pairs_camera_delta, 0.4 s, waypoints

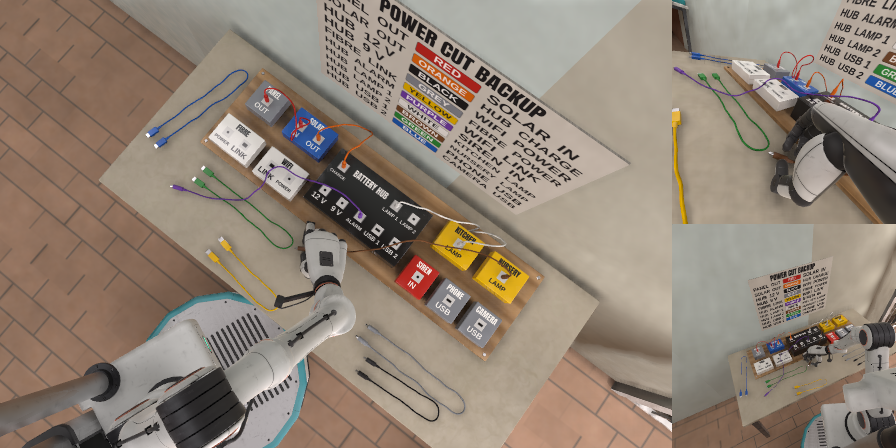R -84 67 1277, -28 -1 96, 11 -99 3, 6, tips 25 46 155, 25 87 156, 8 61 105, -14 57 94, -30 56 84. Base. Camera 1277, 0 -15 -99

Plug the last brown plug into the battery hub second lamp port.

position x=+1 y=+1 z=+5 rotation rx=+0.1 ry=+0.2 rz=+0.1 grip=-1 thumb thumb_x=+0 thumb_y=+0 thumb_z=+0 index index_x=+0 index_y=+0 index_z=+0 middle middle_x=+0 middle_y=+0 middle_z=+0 ring ring_x=+0 ring_y=+0 ring_z=+0 little little_x=+0 little_y=+0 little_z=+0
